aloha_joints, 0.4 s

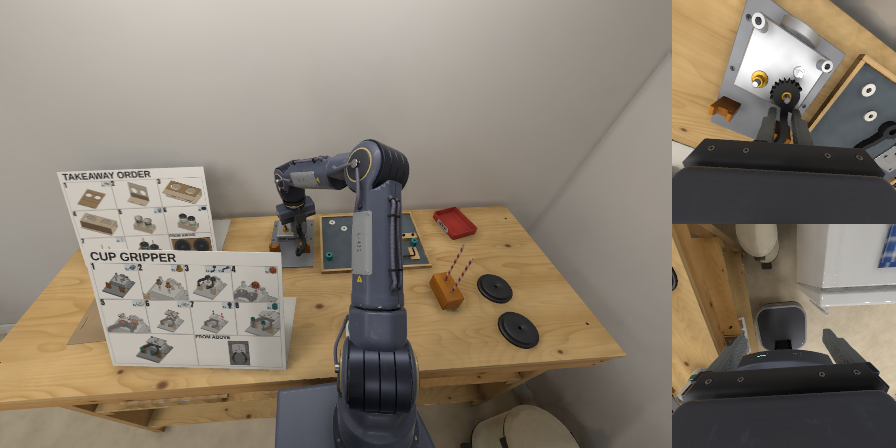R joints -39 18 -3 97 -16 77 41, 373 -49 254, 0 0 -100, 0 -100 0, 110. L joints 79 33 -46 78 36 64 -19, -80 682 63, 1 -1 -100, 94 35 1, 21. Torso joints 531. Base. Head 84 45. Camera -20 83 687, 7 70 -71, 99 -11 0
[1.387, 0.567, -0.800, 1.359, 0.630, 1.113, -0.334, 0.19, -0.674, 0.317, -0.053, 1.694, -0.272, 1.349, 0.711, 1.00, 0.531, 0.000, 0.000, 0.000, 1.464, 0.784]

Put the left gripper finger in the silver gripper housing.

[1.387, 0.557, -0.804, 1.353, 0.622, 1.127, -0.331, 0.19, -0.674, 0.317, -0.053, 1.694, -0.272, 1.349, 0.711, 1.00, 0.531, 0.000, 0.000, 0.000, 1.464, 0.784]
